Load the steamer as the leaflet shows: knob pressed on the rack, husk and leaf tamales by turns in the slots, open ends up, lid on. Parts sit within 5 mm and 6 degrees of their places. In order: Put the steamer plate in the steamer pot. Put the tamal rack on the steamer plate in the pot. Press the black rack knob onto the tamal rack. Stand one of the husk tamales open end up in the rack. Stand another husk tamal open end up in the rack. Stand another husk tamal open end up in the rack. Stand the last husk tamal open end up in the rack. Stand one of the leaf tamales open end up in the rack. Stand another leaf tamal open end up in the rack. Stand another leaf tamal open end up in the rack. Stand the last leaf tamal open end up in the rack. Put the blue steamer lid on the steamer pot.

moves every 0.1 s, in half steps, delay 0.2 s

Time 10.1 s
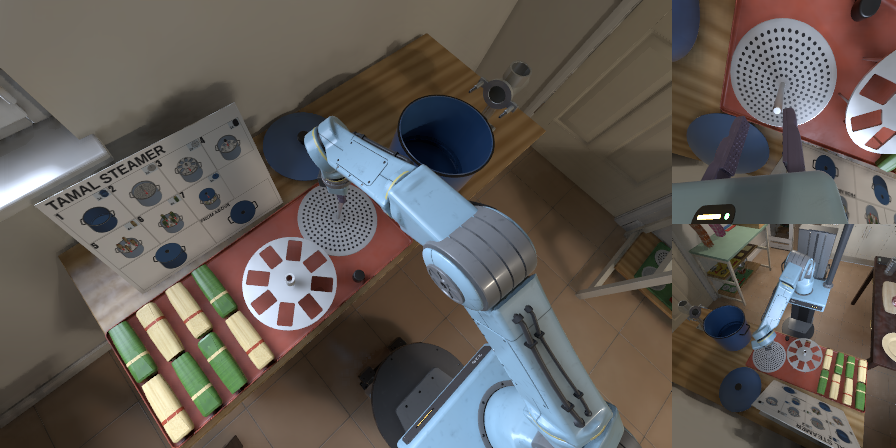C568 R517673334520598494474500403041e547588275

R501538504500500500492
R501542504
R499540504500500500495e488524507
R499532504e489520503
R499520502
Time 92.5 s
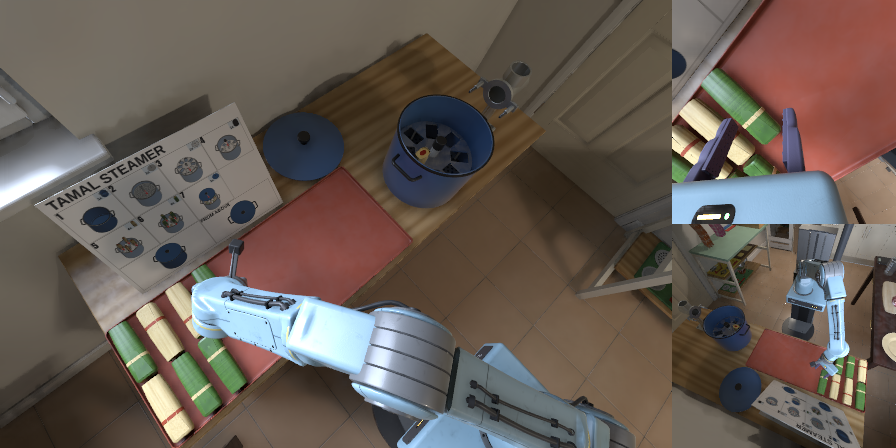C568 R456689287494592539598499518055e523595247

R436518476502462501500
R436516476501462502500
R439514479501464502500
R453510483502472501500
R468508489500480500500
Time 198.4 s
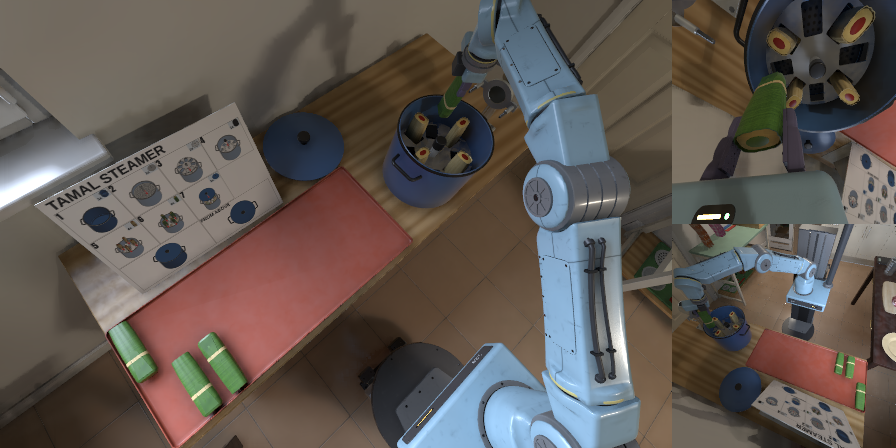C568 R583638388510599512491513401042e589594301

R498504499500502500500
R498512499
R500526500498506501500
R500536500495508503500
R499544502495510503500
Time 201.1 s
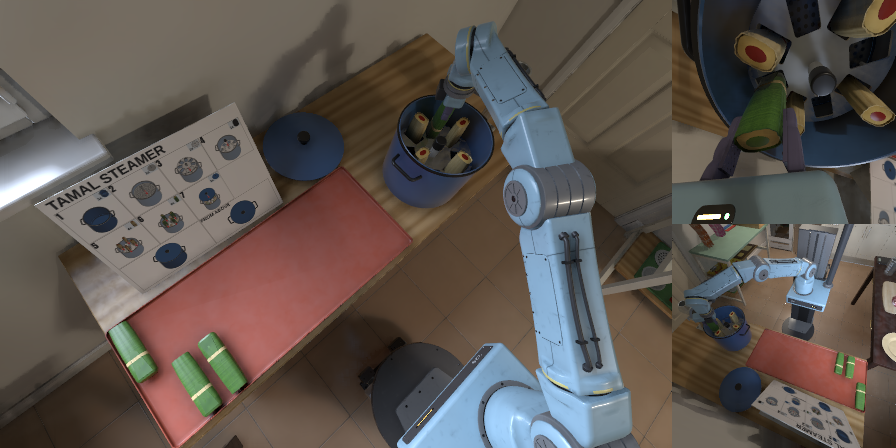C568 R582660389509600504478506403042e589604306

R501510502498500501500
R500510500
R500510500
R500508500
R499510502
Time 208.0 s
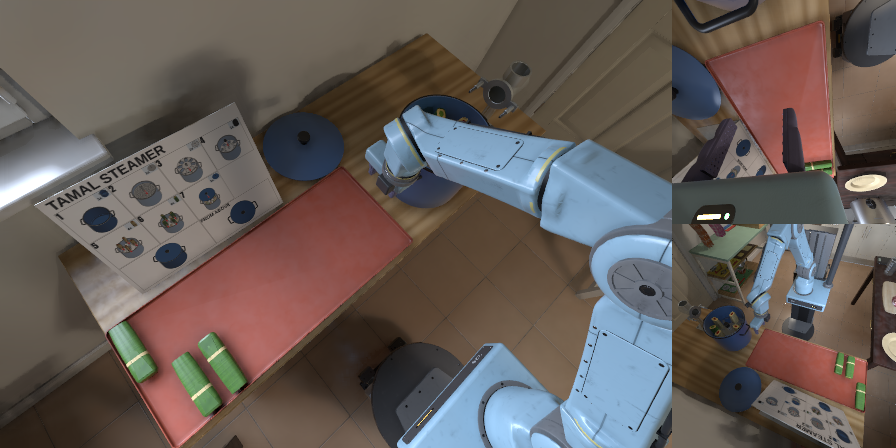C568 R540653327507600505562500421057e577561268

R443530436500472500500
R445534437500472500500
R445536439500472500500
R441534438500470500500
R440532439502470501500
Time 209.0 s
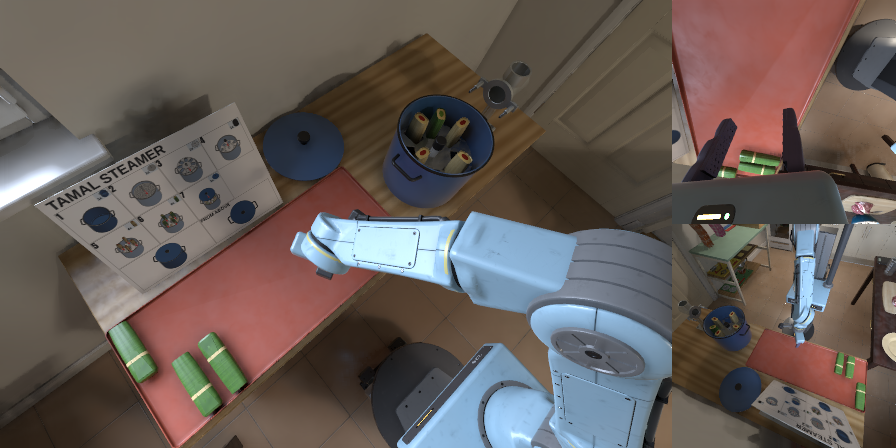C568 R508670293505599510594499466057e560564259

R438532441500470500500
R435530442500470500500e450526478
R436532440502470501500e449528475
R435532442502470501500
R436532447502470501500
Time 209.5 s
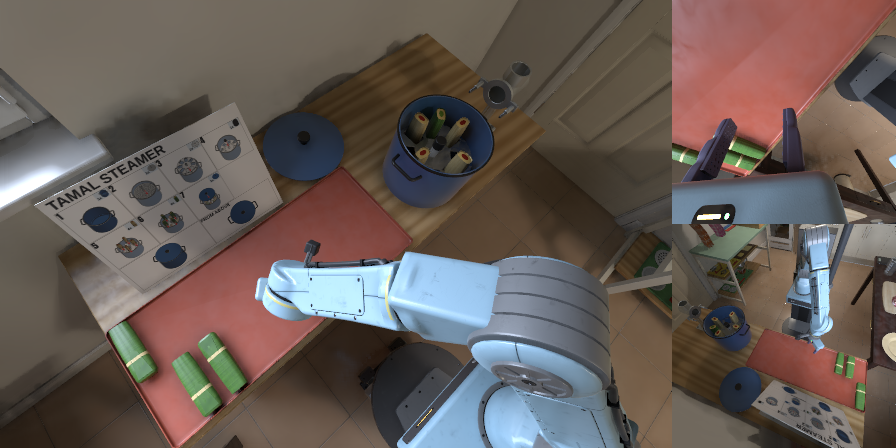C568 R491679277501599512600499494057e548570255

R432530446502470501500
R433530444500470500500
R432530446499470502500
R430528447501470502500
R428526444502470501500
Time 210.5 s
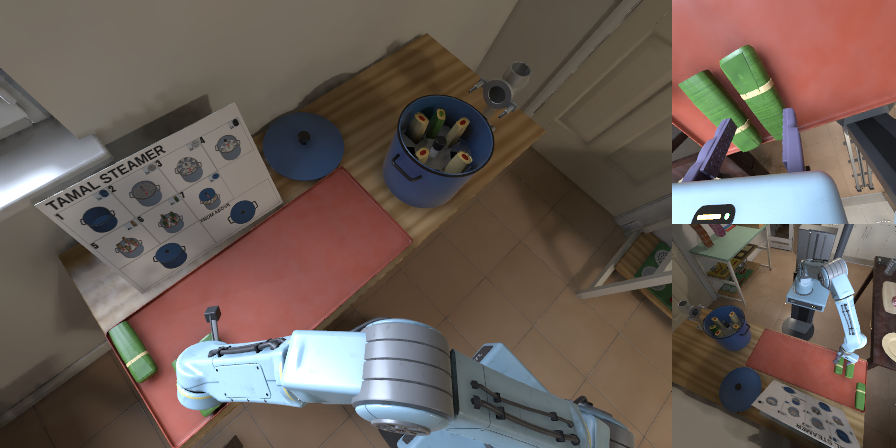C568 R453694247494599512587499549057e523593244

R455510469500480500500
R474506480499488502500
R490502493
hold
hold
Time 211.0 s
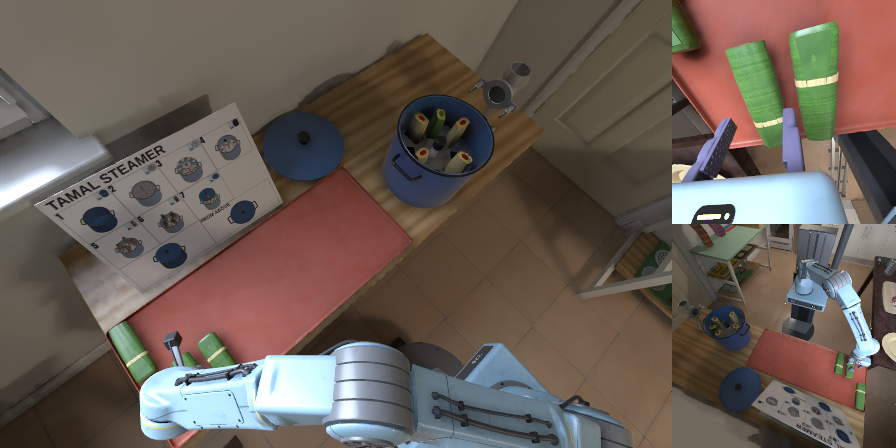C568 R441697238491599511576500565057e515605238

hold
R500504500
R500512500
R500524500
R500534500
R498538499
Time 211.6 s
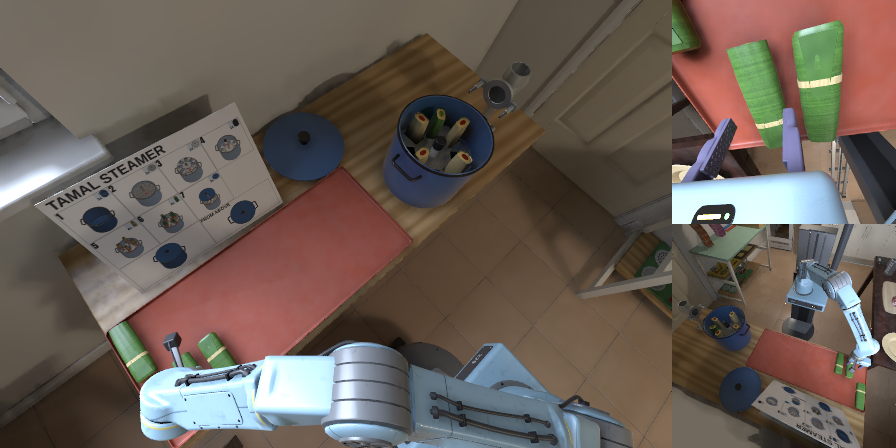C568 R441698238491599511576500564057e515605238

R498536499
R498526499
R496516499
R496506499
hold
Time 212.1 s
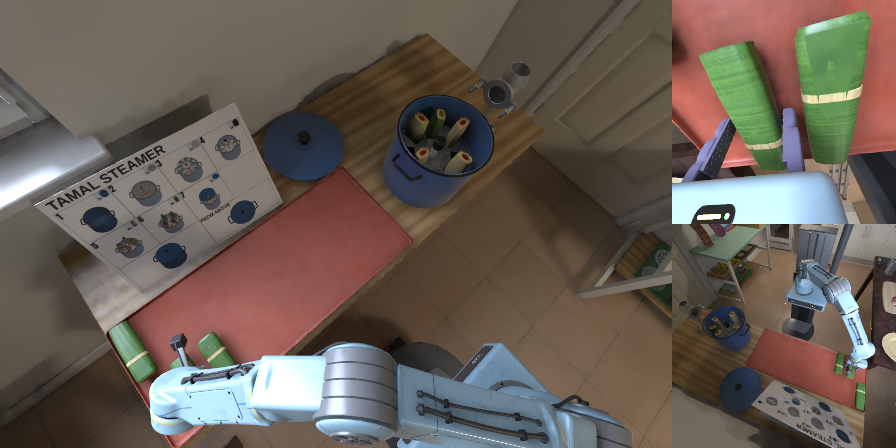C568 R440707238491599511576500564057e513612238

R500500500
hold
R500500500500500500460
R500500500500500500460
R500500500500500500460
R500500500500500500460
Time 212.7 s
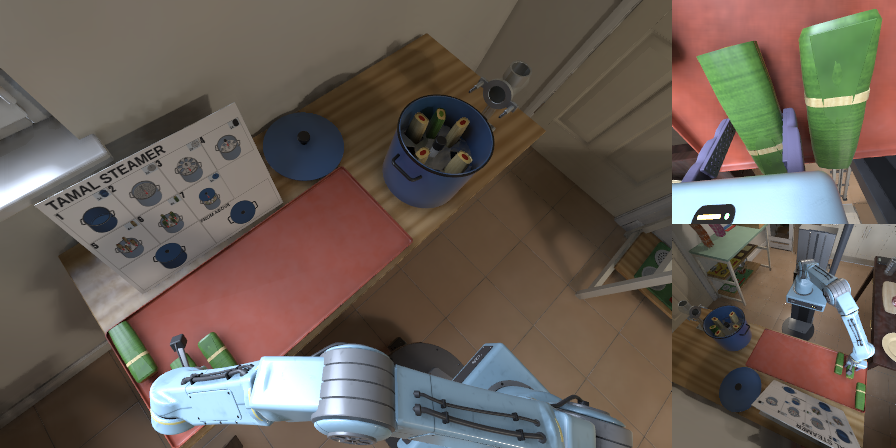C568 R440707237491599511576500564054e513612238

R500500500500500500490
R500500500500500500490
R500500500500500500490
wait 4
R500480500
R501460502500502500500
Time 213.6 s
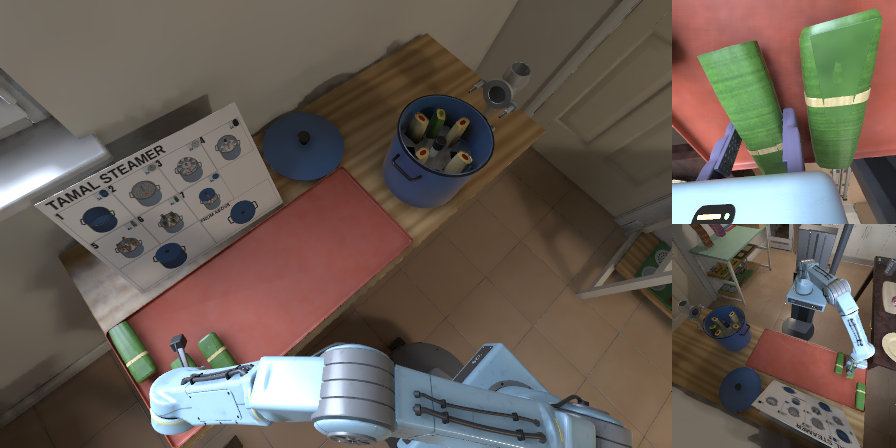C568 R440707237491599511576500564045e513612238

R509442507500506500500
R521440514500512500500
R540454528500522500500
R558476539500532500500
R566490546500538500500
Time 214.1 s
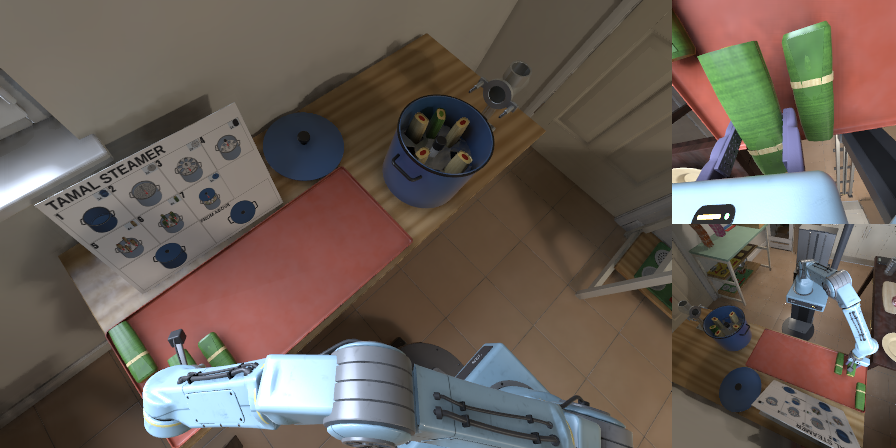C568 R443695240491599512581500559045e516604239

R566490546500540500500
R567492548501540498500
R566494546501538498500
R564496545500538500500
R562496545500538500500
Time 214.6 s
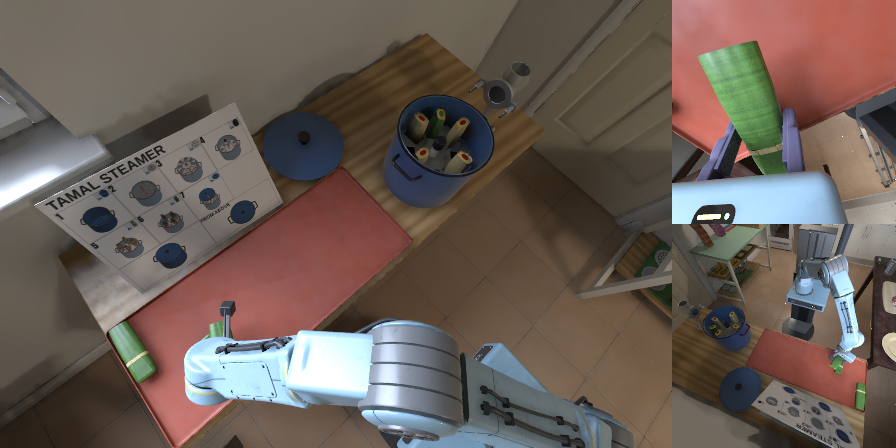C568 R461693252497599514596499527045e524590244

R562500545500538500500
R562500545500538500500
R561500542500538500500
R559498542500540500500
R556500539500540500500
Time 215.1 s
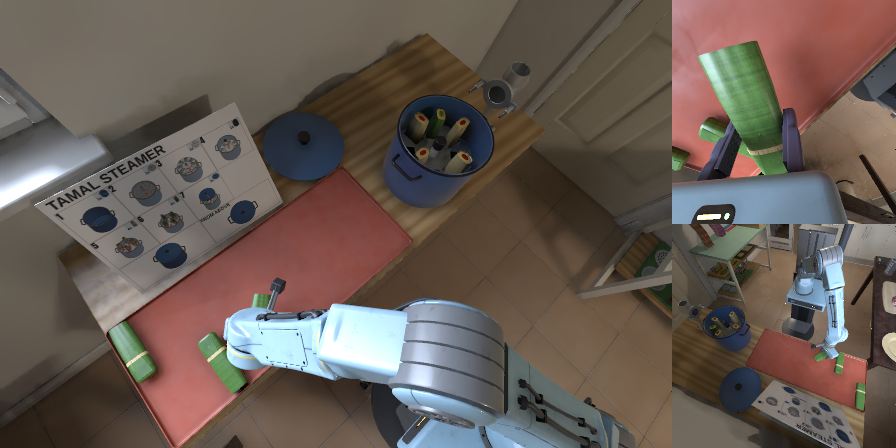C568 R480692265502599514599500488045e533582249

R553500540500538500500
R553500540500538500500
R549498539500538500500
R550498537500538500500
R548498536500538500500
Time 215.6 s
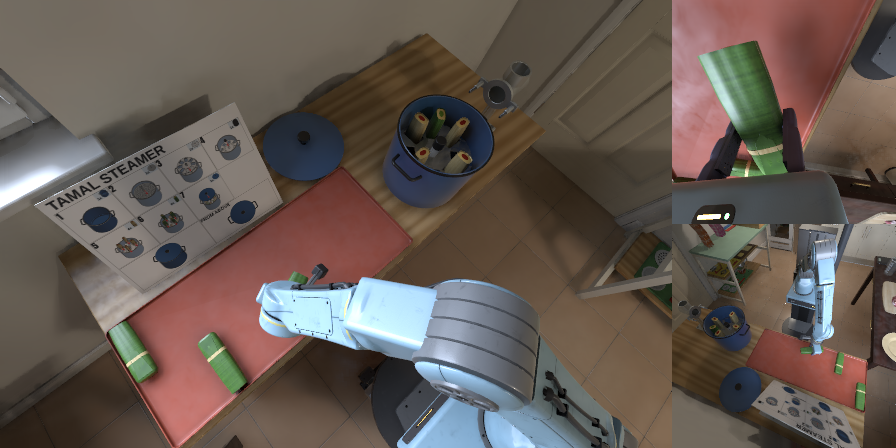C568 R494692276507599513588500452045e538578253

R546498536500540500500
R542500535500538500500
R540502534500538500500
R538504534500538500500e507500510
R537506531501538498500
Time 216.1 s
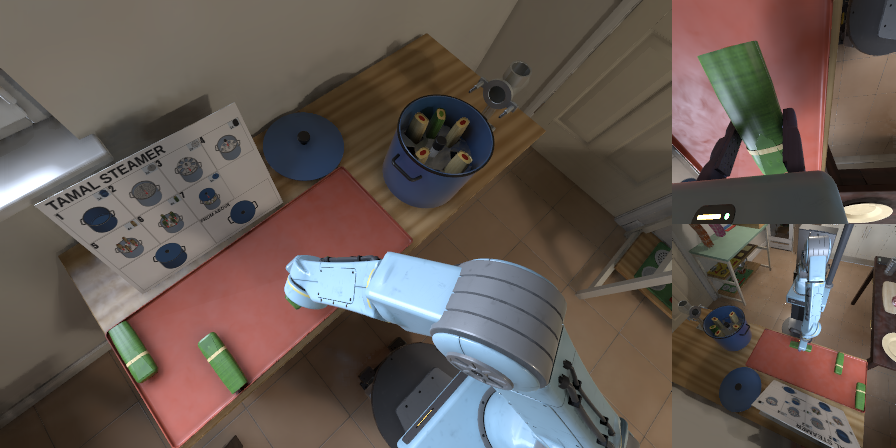C568 R506693286511599509565500424045e543576257

R536508529501538498500
R533508530500538500500
R531508530500538500500
R530508527500538500500
R528508527500538500500
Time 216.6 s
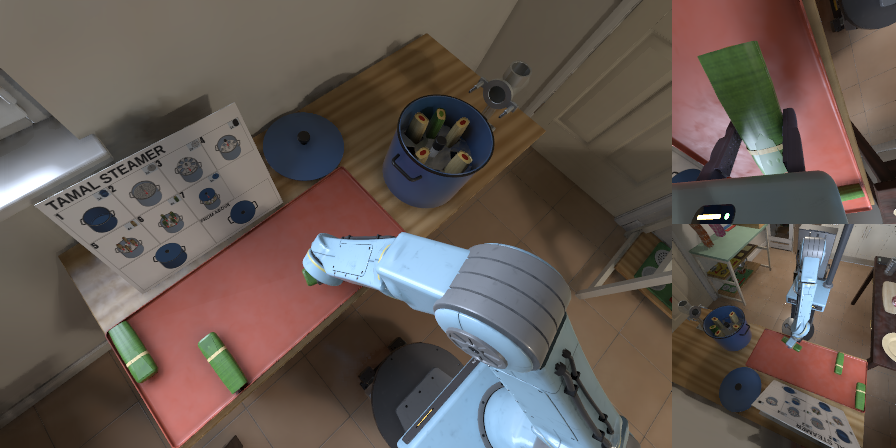C568 R516695294514599504533499406045e544577261

R524508525500538500500
R522508525500540500500
R519508522500538500500
R519506522502538501500
R515508519502538501500
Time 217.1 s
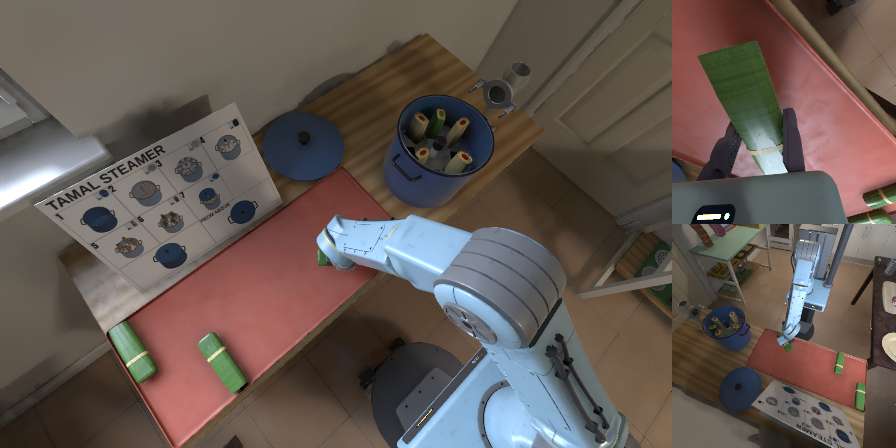C568 R521697300514599499500499400045e546579265

R514508518500538500500
R512508518500538500500
R510508517500538500500
R509508513500538500500
R507508512500540500500
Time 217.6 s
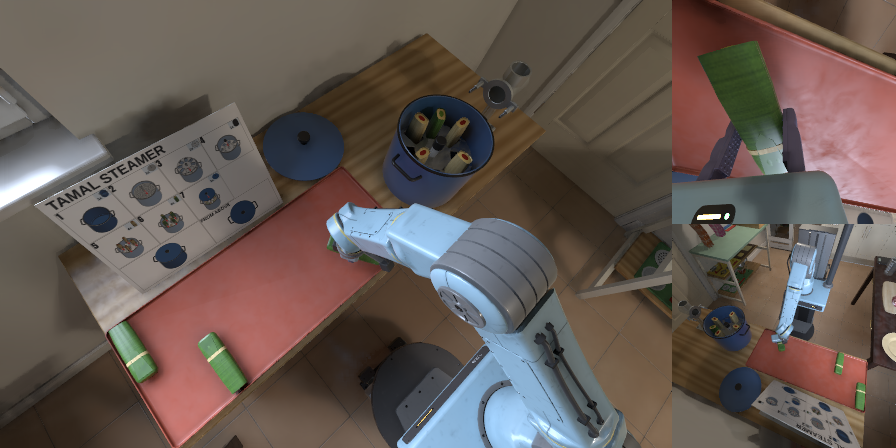C568 R525699306513599494462500408045e546583269

R503508513500538500500
R501510511500538500500
R500512508500536500500
R498516508500534500500
R498522506500522500500
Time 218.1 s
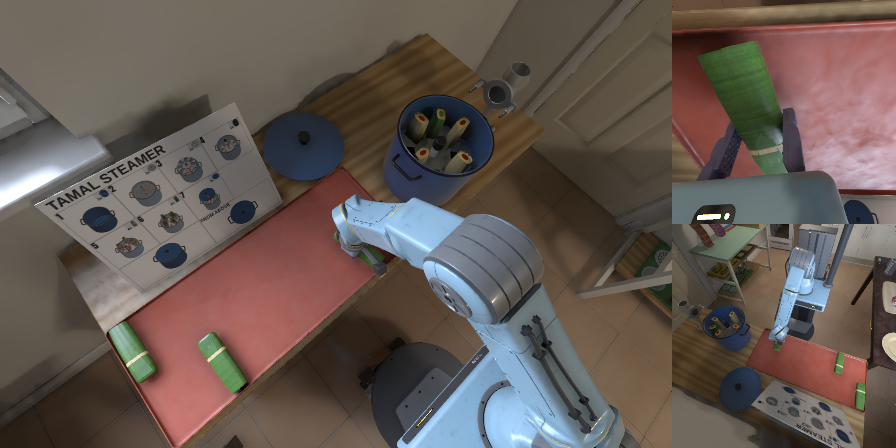C568 R526702309510599490431500428045e545586272

R501526502500510500500
R502518501
R500506500500502500500
hold
hold
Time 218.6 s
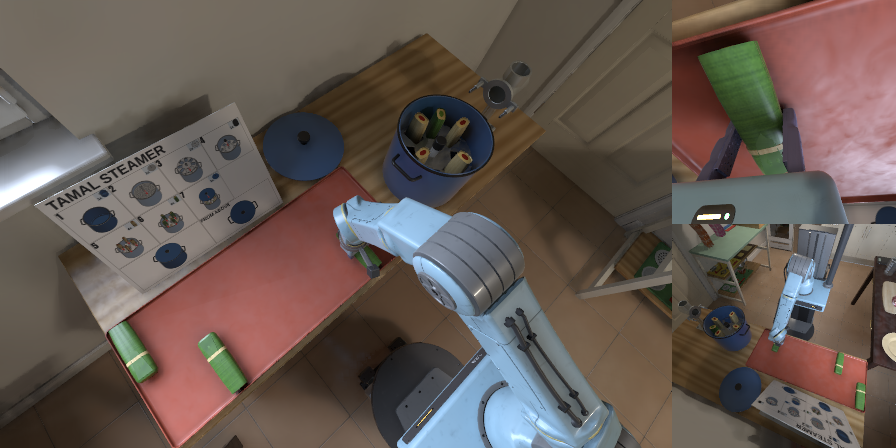C568 R526707310509599489424499435045e544590274

R498500499500500500515
R498502499500500500512
hold
hold
hold
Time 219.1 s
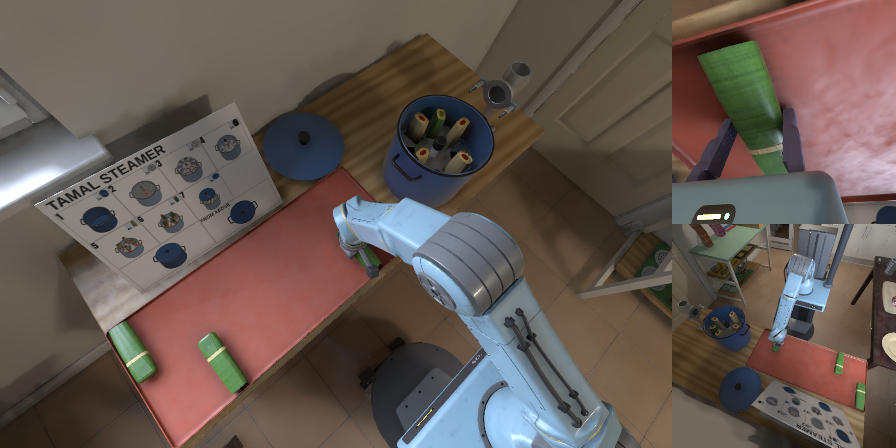C568 R526707309509599489423499436057e544590274

hold
R499498498504500501500
R497498495507500504500
R497498495513500512500
R499498498520500518500
R503498497523500521500
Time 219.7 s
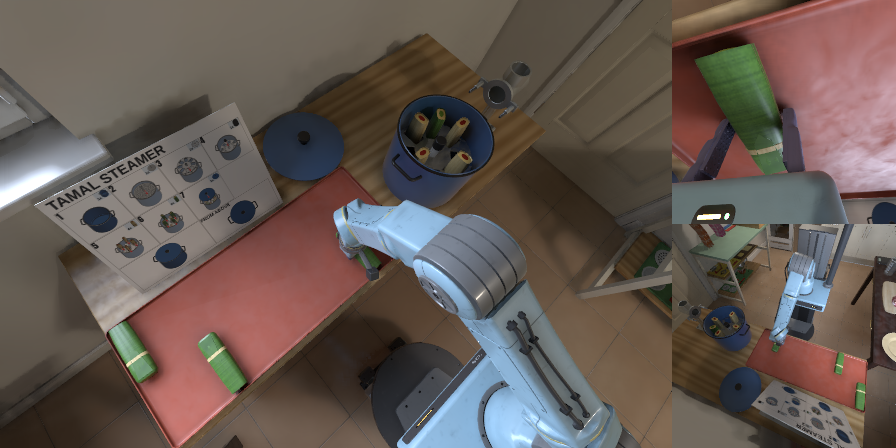C568 R525707309504600494423500436057e545588273

R504498495527500522500
R508500492527500522500
R509500490527500522500
R508500492527500522500
R507498491527500522500
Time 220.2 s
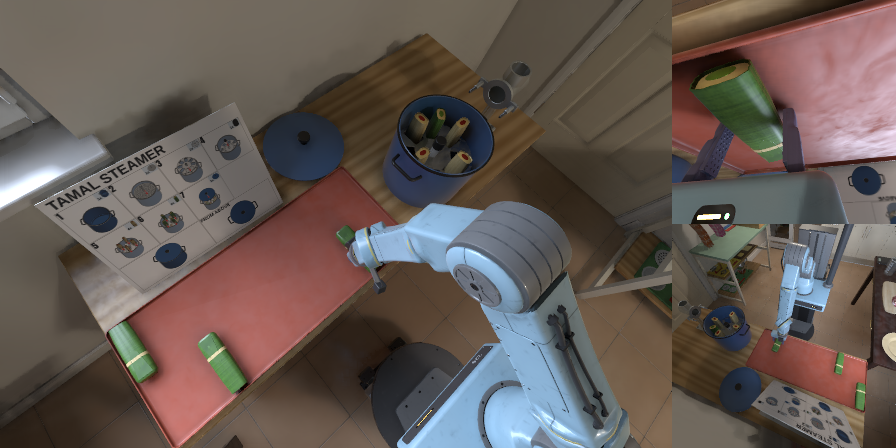C568 R527707307484597518424499436057e554581275

R509498490527500522500
R510500488527500522500e537516539
R510500488527500522500
R507498491527500522500
R505498491526500524500
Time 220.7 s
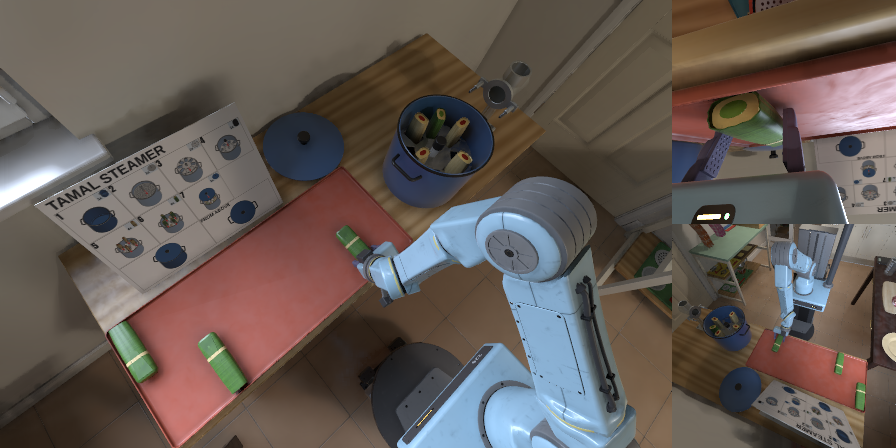C568 R529707304468586539423500436057e562582283

R504498493526500524500
R505498495527500522500
R503500497527500522500
R502500499528500525500
R502498501527500522500
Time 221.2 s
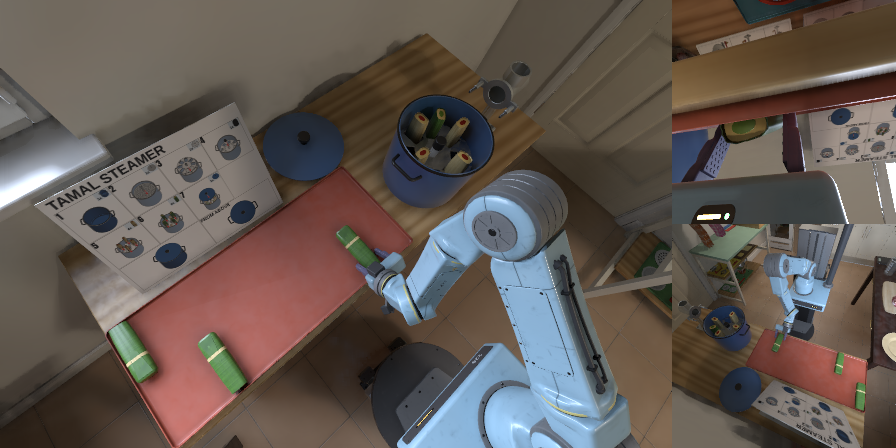C568 R531706302452566558423500436057e564592291

R499498502527500522500
R498498501529500523500
R499500502528500525500e533590547
R499498502526500524500
R503498505527500522500
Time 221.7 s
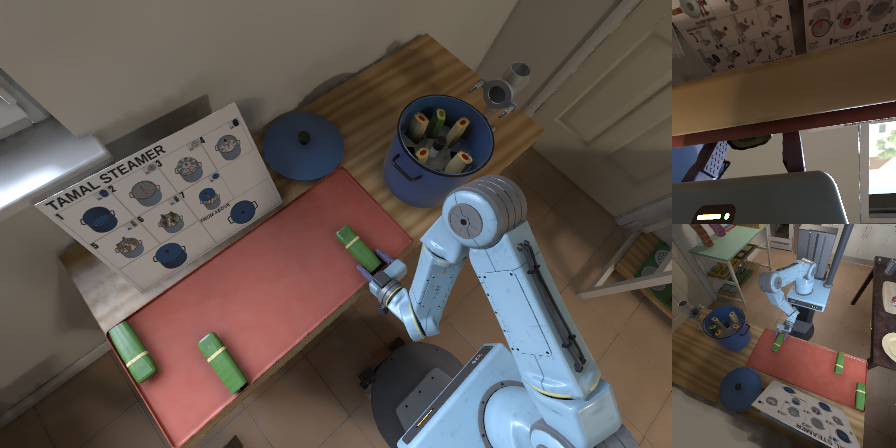C568 R531705302440535572424500436057e568615303

R505500505526500520500
R505500505518500516500
R503500503514500510500
R501500502
hold
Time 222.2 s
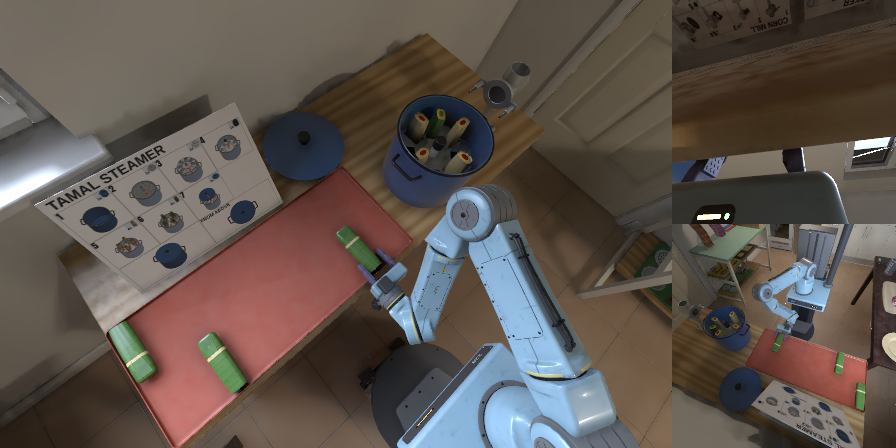C568 R531705303436512576424500436057e577632310

hold
R500500500499500502460
R500500500500500500490
R500502500500500500490
R500502500500500500460
R500500500500500500460
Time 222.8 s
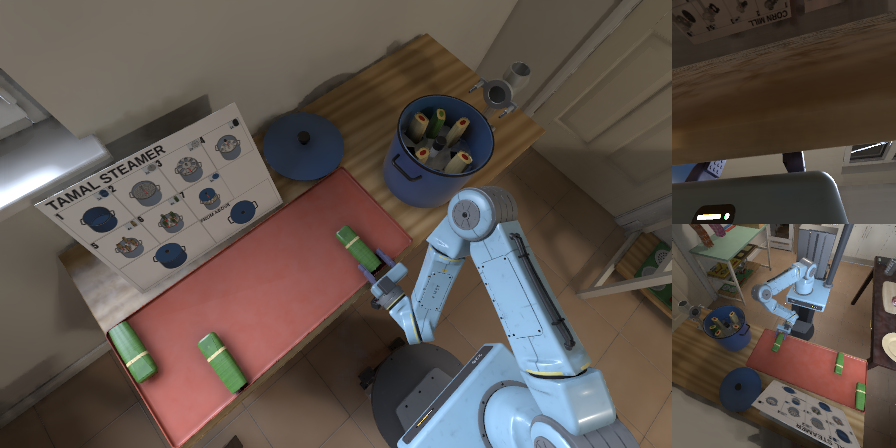C568 R532705303436510576423500436049e579634311

R500502500500500500460
R500500500500500500490
R500500500500500500490
R500502500500500500490
hold
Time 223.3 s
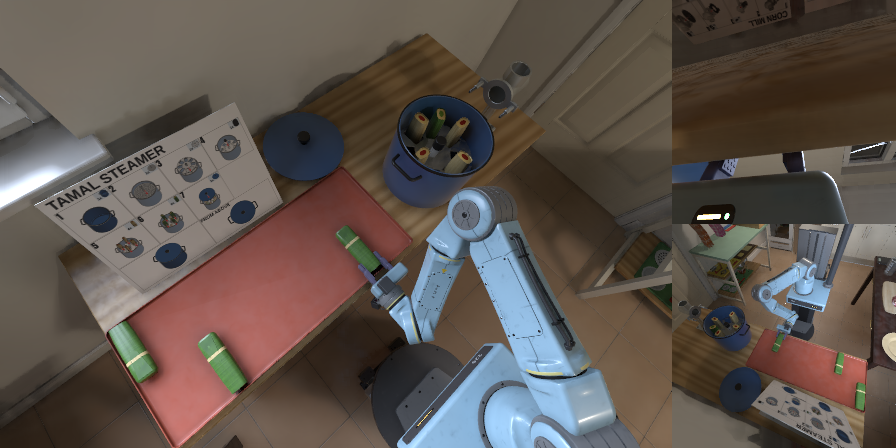C568 R532705303436510576424500436042e579634311

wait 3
R499496502495500496500
R497488503490500493500
R496478505483500487500
R496470507478500481500
R493466509475500478500
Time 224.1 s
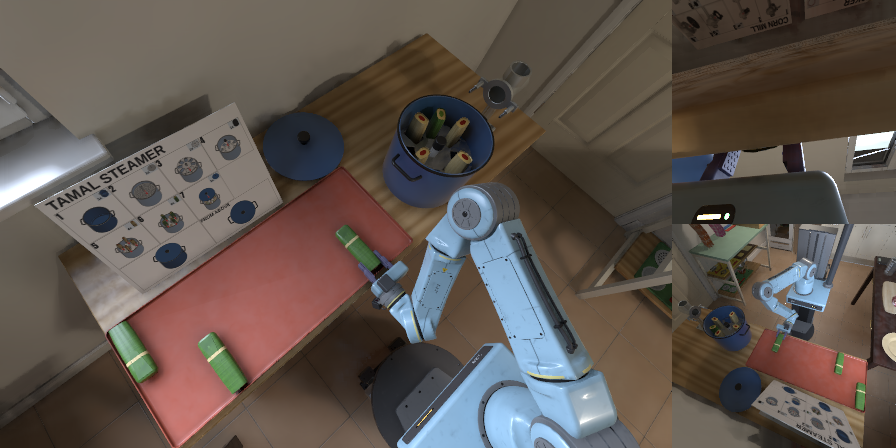C568 R531703304437519575424499436042e574624308

R492468508475500478500
R491470510475500478500
R490470512475500478500
R490472512475500478500
R490476514475500478500
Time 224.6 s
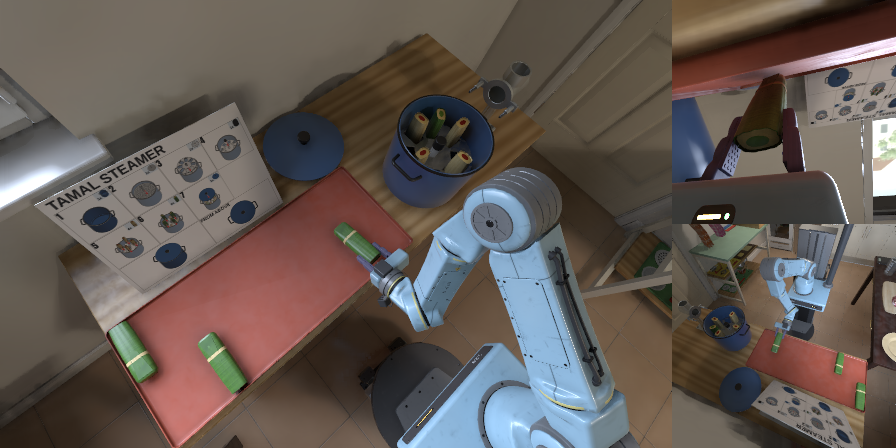C568 R529694306443548567424499435042e567591292

R487476515475500478500
R487476515475500476500
R487476517475500476500
R486478519473500478500
R484480520473500478500
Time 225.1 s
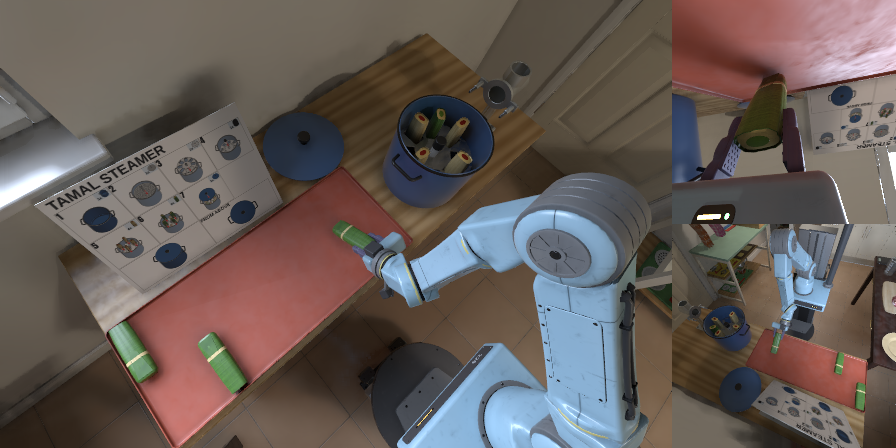C568 R526688311456573553424500435042e569572277

R481480522473500478500
R479476521475500478500
R482470520475500478500
R484452518478500481500
R487434517480502484500
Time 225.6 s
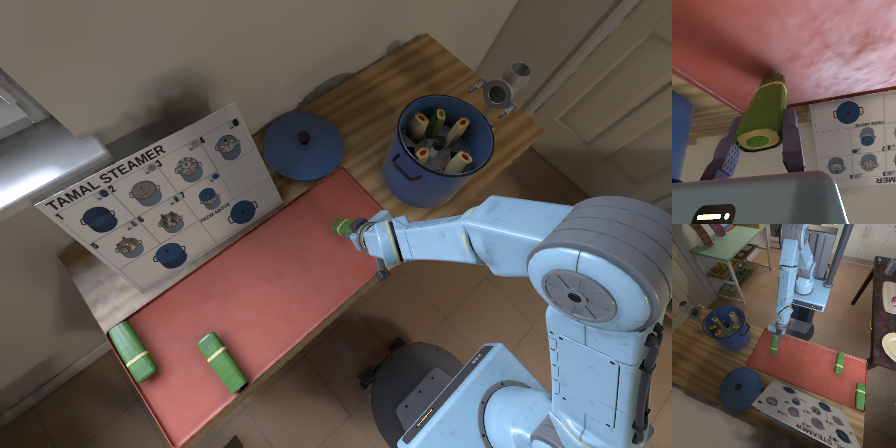C568 R521681316472591532424500435042e563567266

R492424514482502484500
R493420517482500484500
R498420520480500484500
R504422522480502482500
R508422523480504482500
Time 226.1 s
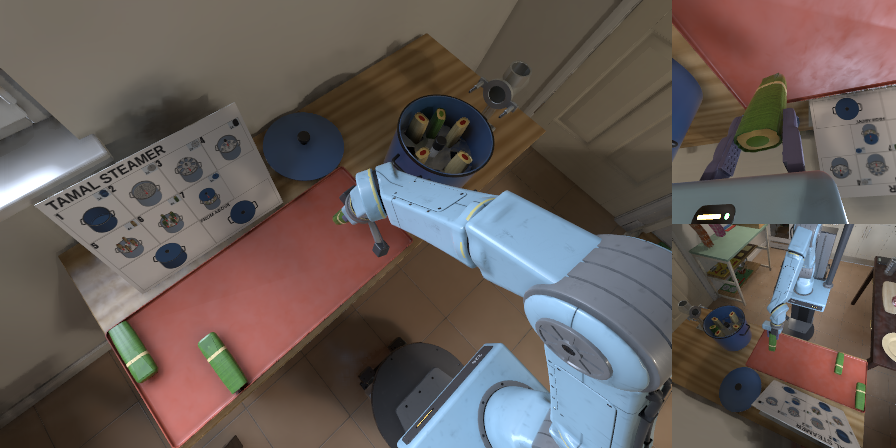C568 R518663321485598516424499435042e560563258

R511422526478506481500
R522426527480510484500
R530430525483514487500
R543434525490518493500
R552440523495520496500
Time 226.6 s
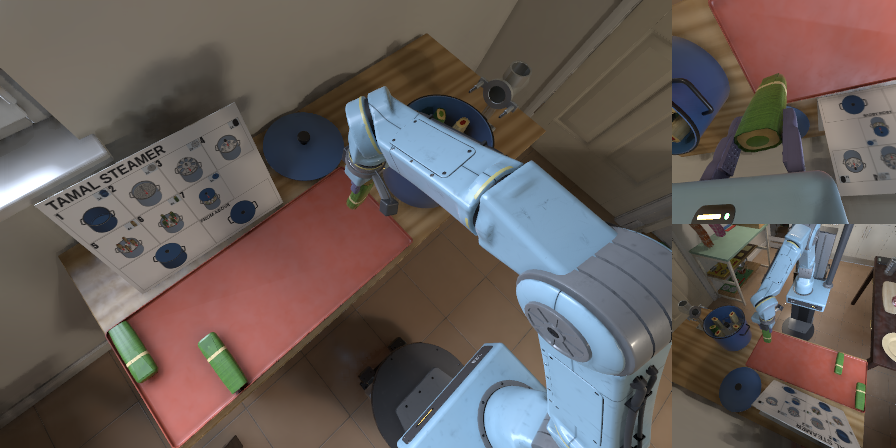C568 R523640328503600497419500442042e560565261

R560446523500524500500
R563450528504526501500
R564462537503528503500
R562472545503530503500
R559482556503532503500
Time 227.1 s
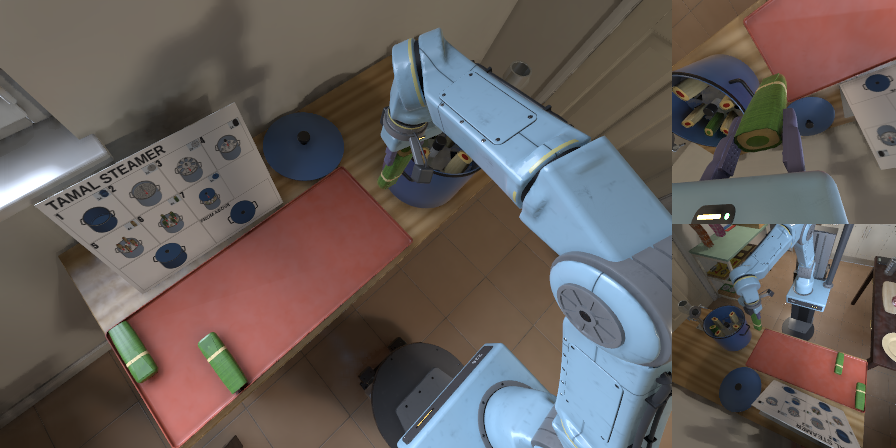C568 R538626335502600496408500461042e568562263

R552490565505532504500
R544496573505528504500
R540496573503526503500
R534498580503526503500
R527502580505526504500
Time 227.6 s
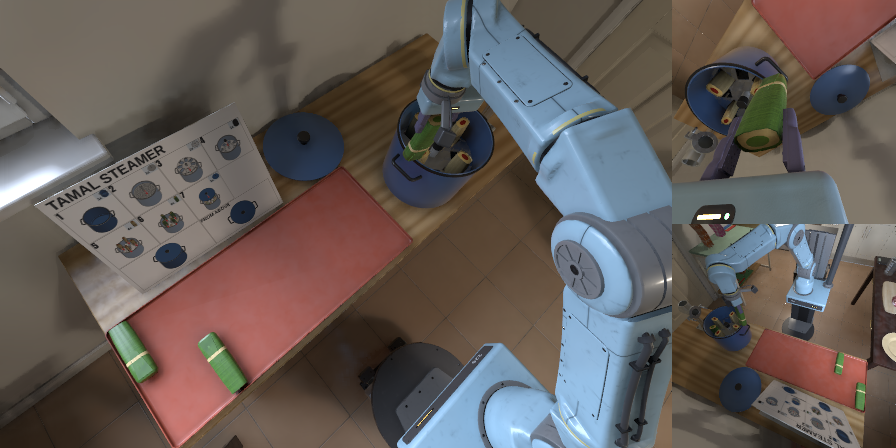C568 R551623351498600500401498486042e571565271

R523510581505522504500
R518516576503518505500
R513538564499512502500
R506558543496506499500
R499556525494502498500
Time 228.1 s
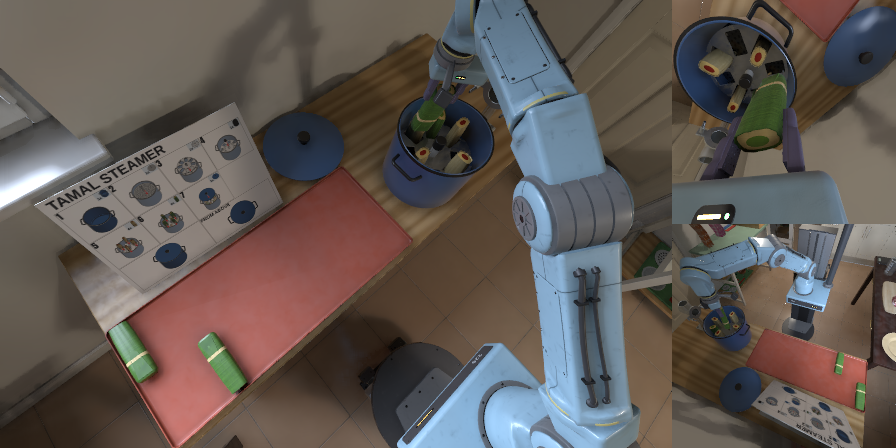C568 R557626372495600503400495507042e575582289

R499540512494500498500
R499522504496500499500
R499508502
hold
hold
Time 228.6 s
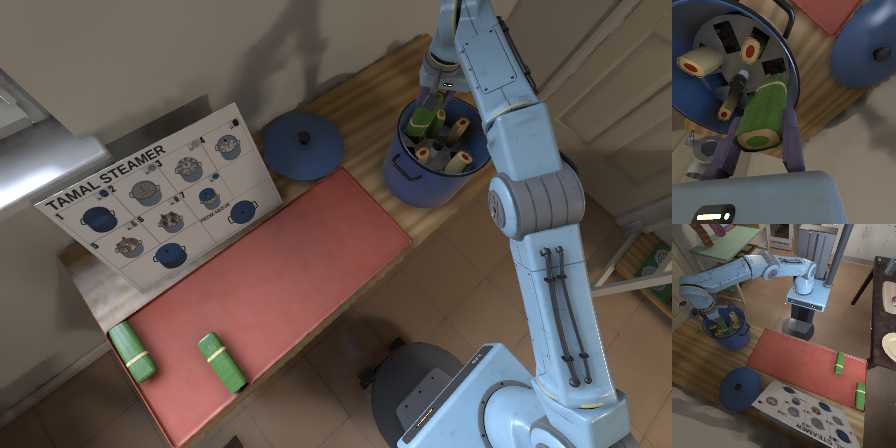C568 R557637377497600499400497508042e576596299

R500506500498502499500
R499512502496504499500
R501526504496506501500
R500536506496508501500
R498542506494510500500
R500544508494512500500
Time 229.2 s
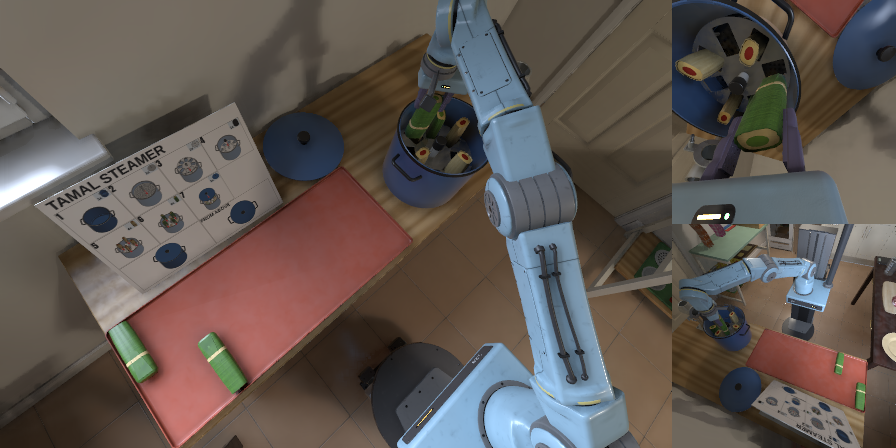C568 R558640378497600496401497511042e576599301

R502544509494512500500
R500540506494510500500
R499532504496506501500
R499520502498504501500
hold
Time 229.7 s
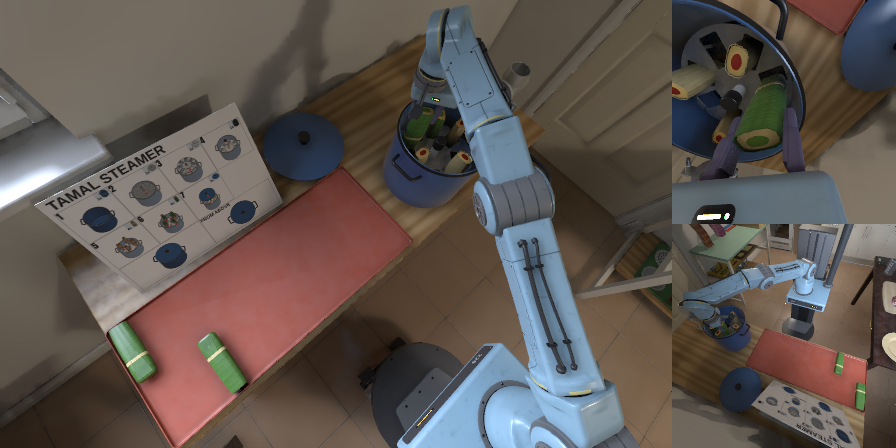C568 R557652380496600491402498521042e578611305

R500502500498502499500
hold
hold
hold
hold
